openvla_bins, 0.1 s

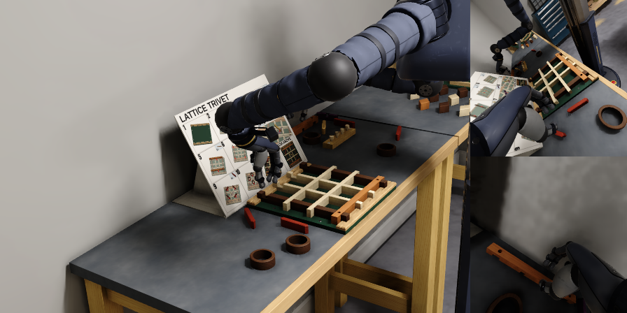R 205 -136 2318, 0 90 43, -80 -25 54, 28, tips 15 25 124, 23 68 125, 7 68 125, -10 40 66, -21 39 60. L 79 58 1692, 6 92 40, -63 34 -70, 23, tips 15 -28 124, 24 -66 126, 6 -66 126, -10 -40 66, -21 -39 59. Base. Camera 866, -6 -92 -39

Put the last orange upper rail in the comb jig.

128 129 128 128 128 128 73 128 128 128 128 128 128 128 128 128 128 128 128 128 128 128 128 128 128 128 128 128 63 128 128 128 128 128 128 128 128 128 128 128 128 128 128 128 128 128 128
